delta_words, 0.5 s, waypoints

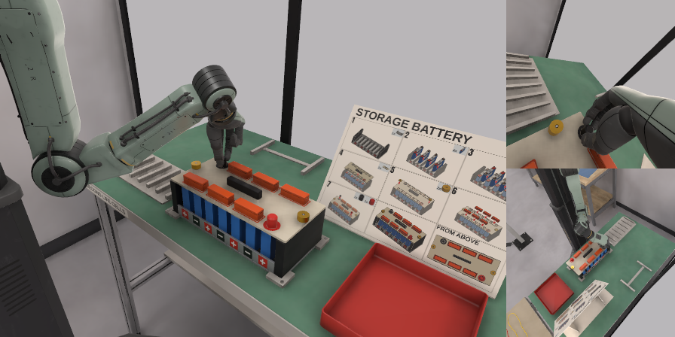R -76 421 799, -2 100 5, 18 -4 98, 15, tips 19 40 149, 31 74 150, 9 75 152, -14 49 74. Base. Camera 1414, 1 49 87, 100 -2 0

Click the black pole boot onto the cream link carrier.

R left 1 up 27 near 1 open 7t500496500i500504500m500504499r500500501 B500500500
